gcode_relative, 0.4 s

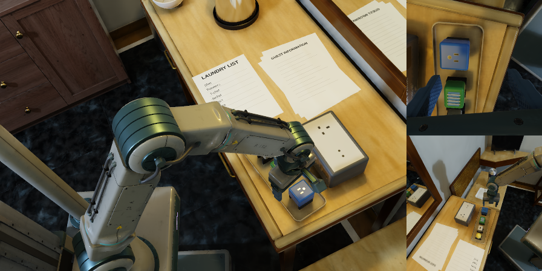R 485 194 157, -1 0 -100, -76 -65 0, 84. Camera 431 -236 1152, -15 51 -85, 99 1 -17

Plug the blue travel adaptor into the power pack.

G91 G1 X13.2 Y13.4 Z-16.3 A0.0 B-0.1 C-7.3 S81.0
